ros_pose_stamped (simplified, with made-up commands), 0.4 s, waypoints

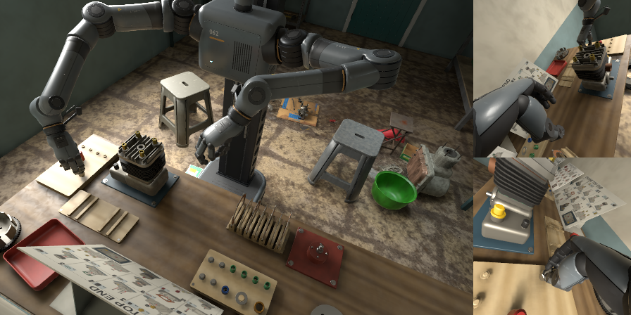R 632 -320 46, 0 0 -100, 50 86 0, 3, tips 17 36 123, 24 55 125, 6 55 124, -13 41 58. L 506 144 243, 0 0 -100, -83 56 0, 47, tips 17 -15 124, 26 -78 125, 6 -78 125, -13 -40 66. Base. Camera 1014 399 832, -65 -24 -72, -43 90 9
right_pose: {position: {x: 0.6324, y: -0.3203, z: 0.0458}, orientation: {x: -0.260, y: -0.966, z: -0.002, w: 0.001}}
right_gripper: {position: 0.0027}
right_thumb: {thumb_x: 0.0166, thumb_y: 0.0360, thumb_z: 0.1234}
right_index: {index_x: 0.0242, index_y: 0.0553, index_z: 0.1250}
right_middle: {middle_x: 0.0056, middle_y: 0.0550, middle_z: 0.1242}
right_ring: {ring_x: -0.0133, ring_y: 0.0409, ring_z: 0.0579}
left_pose: {position: {x: 0.5060, y: 0.1437, z: 0.2427}, orientation: {x: 0.466, y: -0.885, z: -0.001, w: 0.001}}
left_gripper: {position: 0.0472}
left_thumb: {thumb_x: 0.0165, thumb_y: -0.0147, thumb_z: 0.1236}
left_index: {index_x: 0.0264, index_y: -0.0785, index_z: 0.1249}
left_middle: {middle_x: 0.0056, middle_y: -0.0784, middle_z: 0.1248}
left_ring: {ring_x: -0.0131, ring_y: -0.0401, ring_z: 0.0662}
base: {forward: 0.0000, left: 0.0000, turn_left: 0.000}

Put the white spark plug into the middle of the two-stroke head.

right_pose: {position: {x: 0.6304, y: -0.3180, z: 0.0979}, orientation: {x: -0.220, y: -0.976, z: 0.001, w: 0.002}}
right_gripper: {position: 0.0000}
right_thumb: {thumb_x: 0.0177, thumb_y: 0.0476, thumb_z: 0.1198}
right_index: {index_x: 0.0232, index_y: 0.0493, index_z: 0.1227}
right_middle: {middle_x: 0.0056, middle_y: 0.0509, middle_z: 0.1222}
right_ring: {ring_x: -0.0134, ring_y: 0.0435, ring_z: 0.0560}
left_pose: {position: {x: 0.5057, y: 0.1438, z: 0.2429}, orientation: {x: 0.466, y: -0.885, z: 0.000, w: 0.001}}
left_gripper: {position: 0.0474}
left_thumb: {thumb_x: 0.0164, thumb_y: -0.0149, thumb_z: 0.1236}
left_index: {index_x: 0.0263, index_y: -0.0792, index_z: 0.1250}
left_middle: {middle_x: 0.0056, middle_y: -0.0787, middle_z: 0.1248}
left_ring: {ring_x: -0.0134, ring_y: -0.0400, ring_z: 0.0655}
base: {forward: 0.0000, left: 0.0000, turn_left: -0.001}
